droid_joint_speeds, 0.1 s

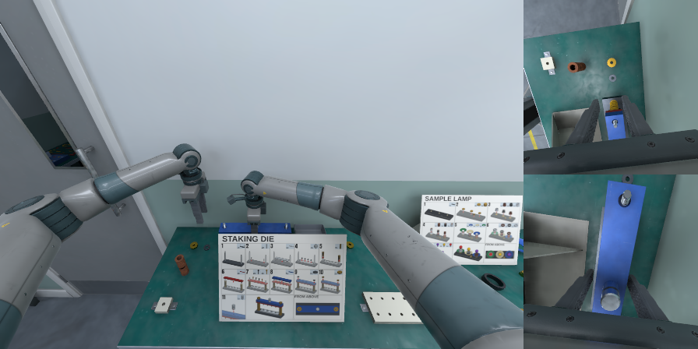R joints 74 8 -86 74 -105 87 -23, 655 23 924, 0 0 -100, 100 -2 0, 70. L joints 77 38 -75 92 80 -97 -38, 658 232 1027, 0 0 -100, 100 -1 0, 46. Torso joints 808. Base. Camera 147 1 1554, 84 -1 -55, -1 -100 0

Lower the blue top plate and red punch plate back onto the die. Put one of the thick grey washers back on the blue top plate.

[0.21, 0.05, 0.11, 0.16, 0.17, 0.22, 0.08, 0.45, -0.06, 0.01, -0.02, -0.07, -0.04, 0.07, -0.08, 0.64, 0.000, 0.000, 0.000, 0.00]
